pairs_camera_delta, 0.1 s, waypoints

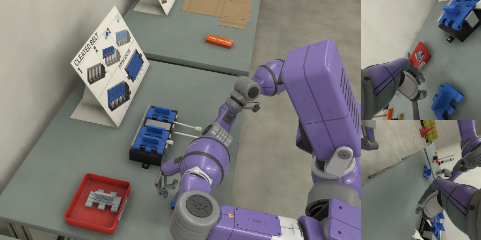R 94 65 1292, -61 47 64, -22 67 -71, 1, tips 15 35 124, 16 59 125, 7 44 65, -9 34 65. L -25 218 1090, -11 95 31, 99 12 -2, 21, tips 15 -29 124, 24 -65 126, 7 -65 125, -10 -40 66. Base. Camera 1818, 7 -71 -70

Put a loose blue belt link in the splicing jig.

R: position x=+0 y=+0 z=+0 rotation rx=+0.5 ry=-0.1 rz=+0.5 grip=-1 thumb thumb_x=+5 thumb_y=+34 thumb_z=-18 index index_x=+8 index_y=-36 index_z=-21 middle middle_x=+0 middle_y=+0 middle_z=+0 ring ring_x=+0 ring_y=+1 ring_z=-1 | L: position x=+23 y=+1 z=+2 rotation rx=+1.1 ry=-7.5 rz=-7.7 grip=+1 thumb thumb_x=+0 thumb_y=+0 thumb_z=+0 index index_x=+0 index_y=+0 index_z=+0 ring ring_x=+0 ring_y=+0 ring_z=-1 | base forward=+1 left=+0 turn_left=+0.0
